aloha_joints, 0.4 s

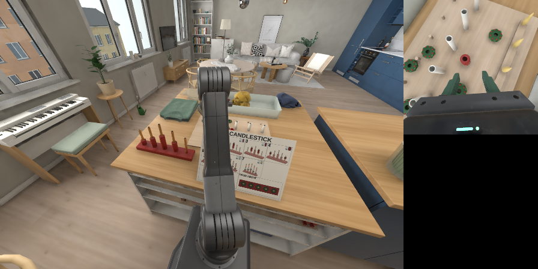R joints -19 50 74 -36 55 -82, 691 49 107, 26 -42 -87, -85 -52 0, 53. Torso joints 455. Base. Head 15 40. Camera -85 22 666, 74 19 -65, 25 -97 0
[-0.335, 0.865, 1.297, -0.632, 0.965, -1.423, 0.48, 0.455, 0.000, 0.000, 0.000, 0.256, 0.700]

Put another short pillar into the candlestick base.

[-0.264, 0.969, 1.147, -0.619, 1.009, -1.429, 0.48, 0.455, 0.000, 0.000, 0.000, 0.253, 0.700]
